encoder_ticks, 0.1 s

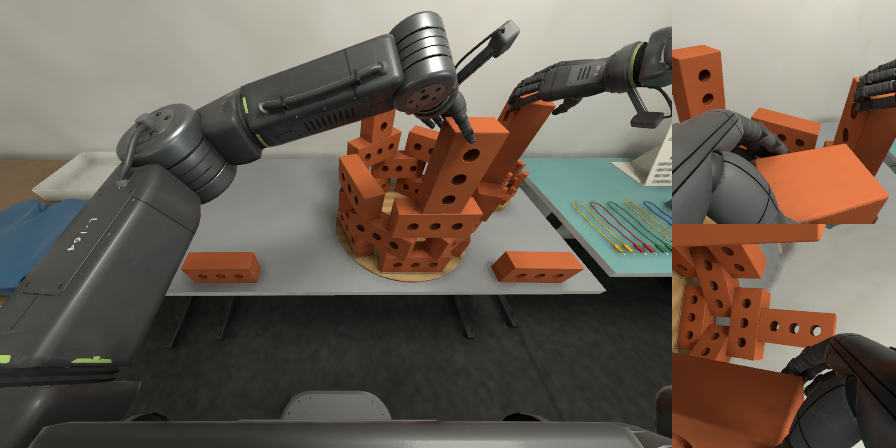R joints 108 68 -87 77 111 -58 -81, 622 -418 464, 68 -22 -70, 31 95 0, 69, tips 13 -2 104, 17 79 106, 4 81 105, -11 80 102, -23 81 89. L joints 99 1 -75 85 58 -65 107, 523 -225 472, 1 -71 -70, -100 -2 0, 63, tips 13 -4 105, 17 -79 106, 4 -81 106, -10 -81 102, -24 -82 89. Torso joints 731. Base. Head 0 49. Camera 133 -3 659, 66 0 -75, 0 -100 0
3274,2824,1060,2919,3311,1393,1126,69,13,-2,104,17,79,106,4,81,105,-11,80,102,-23,81,89,3172,2060,1194,3015,2712,1314,3263,63,13,-4,105,17,-79,106,4,-81,106,-10,-81,102,-24,-82,89,731,0,0,2048,2048,2603

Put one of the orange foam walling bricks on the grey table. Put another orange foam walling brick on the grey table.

3265,2828,1060,2926,3312,1401,1124,49,13,10,104,17,68,106,4,69,105,-11,69,102,-23,73,92,3165,2062,1190,3021,2705,1316,3266,42,13,-14,105,17,-68,106,4,-69,106,-11,-70,102,-23,-75,91,731,0,0,2048,2048,2603
